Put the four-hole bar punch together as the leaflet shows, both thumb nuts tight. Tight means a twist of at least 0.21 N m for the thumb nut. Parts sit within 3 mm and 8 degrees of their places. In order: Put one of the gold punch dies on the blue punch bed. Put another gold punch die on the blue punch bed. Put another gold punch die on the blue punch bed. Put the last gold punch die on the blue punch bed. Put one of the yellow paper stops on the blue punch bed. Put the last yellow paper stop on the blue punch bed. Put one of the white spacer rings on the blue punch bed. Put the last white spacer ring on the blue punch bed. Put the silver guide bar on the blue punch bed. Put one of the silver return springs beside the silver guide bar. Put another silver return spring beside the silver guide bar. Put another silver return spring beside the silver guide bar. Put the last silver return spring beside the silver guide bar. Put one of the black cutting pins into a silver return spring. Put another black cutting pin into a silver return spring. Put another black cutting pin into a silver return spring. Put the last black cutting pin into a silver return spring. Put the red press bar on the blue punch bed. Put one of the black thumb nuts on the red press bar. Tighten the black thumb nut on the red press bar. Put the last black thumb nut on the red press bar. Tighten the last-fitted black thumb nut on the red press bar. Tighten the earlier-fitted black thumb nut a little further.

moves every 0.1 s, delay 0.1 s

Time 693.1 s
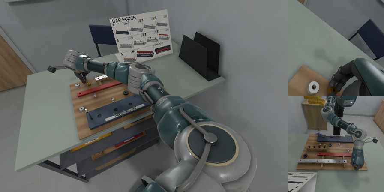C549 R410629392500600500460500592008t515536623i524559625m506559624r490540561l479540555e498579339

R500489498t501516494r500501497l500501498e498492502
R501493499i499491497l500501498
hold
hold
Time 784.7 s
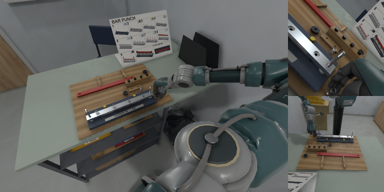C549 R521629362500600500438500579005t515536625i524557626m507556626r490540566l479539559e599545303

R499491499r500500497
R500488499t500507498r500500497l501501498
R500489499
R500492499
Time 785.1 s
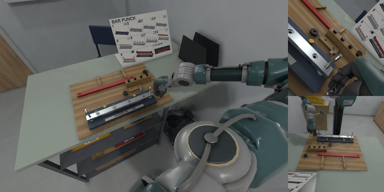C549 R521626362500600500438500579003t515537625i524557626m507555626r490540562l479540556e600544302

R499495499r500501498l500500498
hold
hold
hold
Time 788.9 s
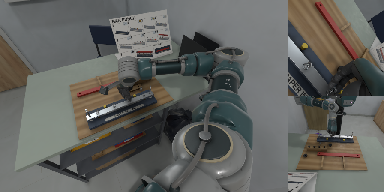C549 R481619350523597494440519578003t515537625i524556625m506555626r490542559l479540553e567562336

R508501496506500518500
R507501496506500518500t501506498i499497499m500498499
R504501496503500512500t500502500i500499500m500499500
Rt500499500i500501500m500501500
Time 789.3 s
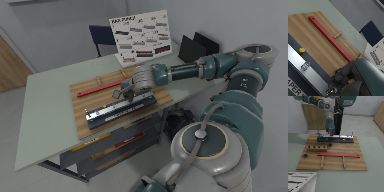C549 R482620349499600502438498579003t515537625i524556625m506555626r490542559l479540553e579556329

Rt500498500i500501500m500501500
Rt500498500i500502500m500502500
Rt500498500i500503500m500503500
Rt500498500
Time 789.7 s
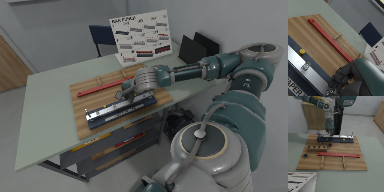C549 R482620349497600502438497579008t515535625i525558626m506557626r490542559l479540553e581554327

Ri500501500m500503500r500500502l500500502
Rt500500499i499500500r500499504l500498503
Rm500501500r500499505
Rr500499504l501499503
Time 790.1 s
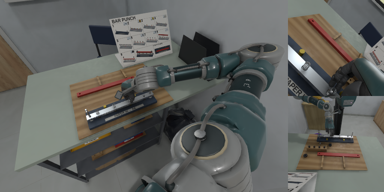C549 R482620349497600502438497579011t515533624i524560626m506560626r490541562l479539556e581554327

Rm500499499
Rr500500502
Rl500500501
Rl500500501
Rt500497500i500503500m500504500l500500501
R500499499t500496500i500505500m500505500
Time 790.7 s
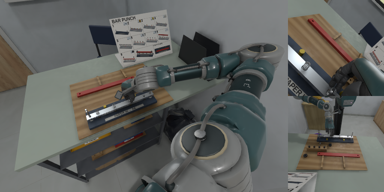C549 R482620349497600502438497579011t515534624i524560626m506559625r490541566l479539559e580554327

Ri500504500
R500499499501500500500
R500498499
R500490498500499500500
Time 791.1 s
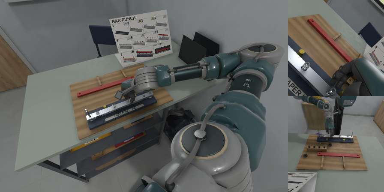C549 R482620349497600502438497579019t515530624i524564626m506564625r490541566l479539559e580554327

R500482500500496500500t500498500i500502500m500502500
R504481506500486499500
R508486513499475499500
R510491519499470499500
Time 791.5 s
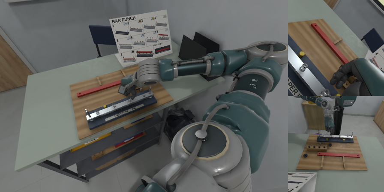C549 R484614351499600501428498569022t515529624i524566626m506566625r490541566l479539559e583552325

R510495522500470500500e508497492
R510498522500470500500
R511499523501470500500
R511502523501469500500
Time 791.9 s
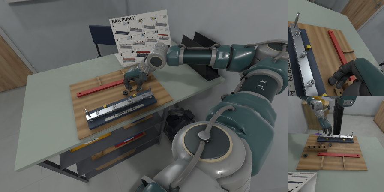C549 R488612360499600500406499533023t515528624i524566626m506566625r490541566l479539559e586550322

R511505523500467500500
R510508522500466500500
R510510522500465500500
R510513520501465499500
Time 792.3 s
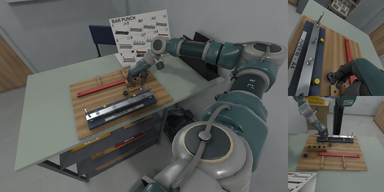C549 R493615370499600500401499486023t515528624i524566626m506566625r490541566l479539559e581553326

R509517518501466499500
R507518513501470499500
R505516507500478499500
R503511502501487499500
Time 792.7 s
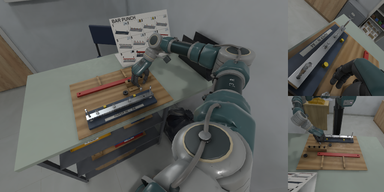C549 R496622377500600500417500444023t515528624i524566626m506566625r490541566l479539559e570560334

R501505499
hold
R500499499500500500500
hold
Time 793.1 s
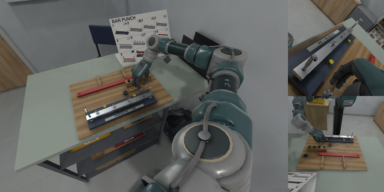C549 R497624378500600501421501438023t515528624i524566626m506566625r490541566l479539559e567562336

hold
R498502497
R497506496
R498510497
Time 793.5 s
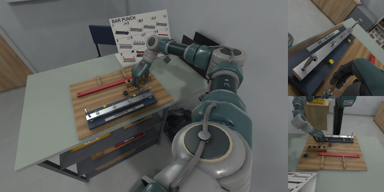C549 R496625378500600500421500438023t515528624i524566626m506566625r490541566l479539559e567563336

R499511498
R500509498
R500505498
R500502499
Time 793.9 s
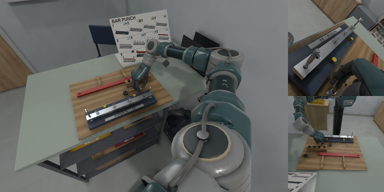C549 R496629377500600500422500438023t515528624i524566626m506566625r490541566l479539559e566564336

hold
hold
Rt500502500i500497500m500498500
Rt500504500i500494500m500495500
hold
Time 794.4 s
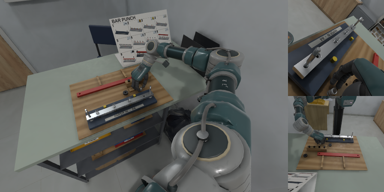C549 R496629377500600500421500438022t515528624i524565626m506566625r490541566l479539559e566564337

Rt500504500i500494499m500495500
Ri500494499m500495500
Rt500503500i500495500m500495500
Rt500503500i500496500m500495500
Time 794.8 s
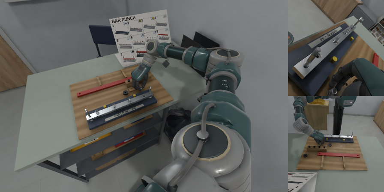C549 R496629377500600500421500438010t515533624i524558625m506559625r490541566l479539559e566564337

Rt500504500i500496500m500495500
Rt500499500i500496500m500499500
R500496498t500504498i499499499m500498498r500500499l500501500
R500493499t500506498i499499499r500500497l500501498
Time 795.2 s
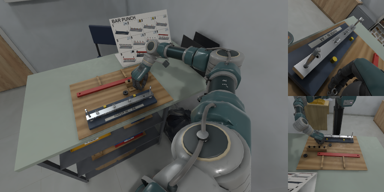C549 R496629377500600500422500438006t515534625i524554626m506556626r490541566l479539559e566564337

R500489499t500508498m500497498
R500487498t500506499i500498499m500497499r500500497l500500497
R500489498i500497499m500496499r499500497
R500493499t500504499l500500498
